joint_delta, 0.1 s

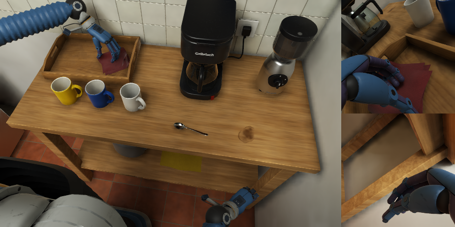R joints -35 12 22 111 -30 -36 54, 320 -634 615, 21 -37 -91, 70 -59 40, 15, tips 15 27 144, 23 56 142, 6 56 142, -11 57 138. L joints 69 27 -79 69 111 -72 -64, 788 70 884, -14 0 -99, 15 99 -3, 61, tips 15 -3 143, 23 -80 142, 6 -80 142, -10 -81 137. Torso joints 473. Camera 29 -385 1667, 53 11 -84, 17 -99 -2

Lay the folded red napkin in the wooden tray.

R500500500500500500500501t500500500i500500500m500500500 L497498500497498502497501t500501500i500500500m500500500r500500500
